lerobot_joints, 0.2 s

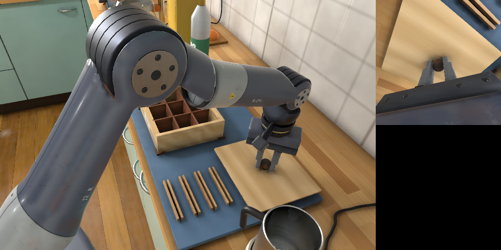R joints 0 46 66 0 68 -38, 604 -4 960, 0 0 -100, -61 79 0, 23. Torso joints 505. Camera 184 -292 1499, 41 63 -66, 84 -54 1
{"j1.pos": 0.4, "j2.pos": 45.9, "j3.pos": 65.6, "j4.pos": -0.1, "j5.pos": 68.4, "j6.pos": -38.0, "grip.pos": 21, "t1.pos": 505.0}

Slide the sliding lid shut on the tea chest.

{"j1.pos": 0.3, "j2.pos": 43.7, "j3.pos": 63.6, "j4.pos": -0.1, "j5.pos": 72.5, "j6.pos": -37.9, "grip.pos": 0, "t1.pos": 505.1}
